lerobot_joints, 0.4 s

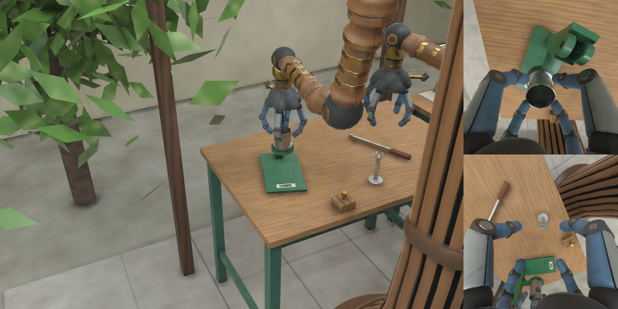R joints -28 -20 10 128 4 -107 -79, 367 -168 1058, 0 0 -100, -14 99 0, 109, tips 0 -65 179, 65 0 179, 0 64 179, -64 0 179. L joints -22 11 8 84 -1 -96 144, 602 98 972, -1 0 -100, 64 -77 0, 71, tips 0 45 178, 45 0 179, 0 -46 179, -45 0 179. Torso joints 712. Base. Camera -641 1019 1854, 74 -41 -54, -51 -86 -4
{"right_j1.pos": -27.6, "right_j2.pos": -20.4, "right_j3.pos": 9.7, "right_j4.pos": 127.7, "right_j5.pos": 3.5, "right_j6.pos": -107.2, "right_j7.pos": -78.6, "right_grip.pos": 56, "right_thumb_x.pos": 0.0, "right_thumb_y.pos": -64.5, "right_thumb_z.pos": 178.9, "right_index_x.pos": 64.9, "right_index_y.pos": -0.3, "right_index_z.pos": 179.1, "right_middle_x.pos": -0.1, "right_middle_y.pos": 64.3, "right_middle_z.pos": 178.9, "right_ring_x.pos": -64.1, "right_ring_y.pos": 0.0, "right_ring_z.pos": 178.6, "left_j1.pos": -22.2, "left_j2.pos": 11.0, "left_j3.pos": 8.4, "left_j4.pos": 84.4, "left_j5.pos": -1.4, "left_j6.pos": -95.5, "left_j7.pos": 143.9, "left_grip.pos": 36, "left_thumb_x.pos": 0.0, "left_thumb_y.pos": 44.9, "left_thumb_z.pos": 178.4, "left_index_x.pos": 44.8, "left_index_y.pos": -0.2, "left_index_z.pos": 178.6, "left_middle_x.pos": 0.3, "left_middle_y.pos": -45.5, "left_middle_z.pos": 178.8, "left_ring_x.pos": -45.2, "left_ring_y.pos": 0.0, "left_ring_z.pos": 178.8, "t1.pos": 712.5, "forward.pos": 0.0, "left.pos": 0.0, "turn_left.pos": 0.0}

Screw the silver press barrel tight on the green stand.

{"right_j1.pos": -27.6, "right_j2.pos": -20.4, "right_j3.pos": 9.7, "right_j4.pos": 127.7, "right_j5.pos": 3.6, "right_j6.pos": -107.2, "right_j7.pos": -78.6, "right_grip.pos": 56, "right_thumb_x.pos": 0.0, "right_thumb_y.pos": -64.8, "right_thumb_z.pos": 178.9, "right_index_x.pos": 65.2, "right_index_y.pos": -0.3, "right_index_z.pos": 179.2, "right_middle_x.pos": -0.1, "right_middle_y.pos": 64.6, "right_middle_z.pos": 179.0, "right_ring_x.pos": -64.7, "right_ring_y.pos": 0.2, "right_ring_z.pos": 178.6, "left_j1.pos": -22.1, "left_j2.pos": 10.9, "left_j3.pos": 8.3, "left_j4.pos": 84.3, "left_j5.pos": -1.4, "left_j6.pos": -95.2, "left_j7.pos": 143.7, "left_grip.pos": 32, "left_thumb_x.pos": 0.0, "left_thumb_y.pos": 40.9, "left_thumb_z.pos": 178.4, "left_index_x.pos": 40.8, "left_index_y.pos": -0.2, "left_index_z.pos": 178.6, "left_middle_x.pos": 0.3, "left_middle_y.pos": -40.5, "left_middle_z.pos": 178.8, "left_ring_x.pos": -40.2, "left_ring_y.pos": 0.0, "left_ring_z.pos": 178.8, "t1.pos": 712.5, "forward.pos": 0.2, "left.pos": -0.1, "turn_left.pos": 0.0}
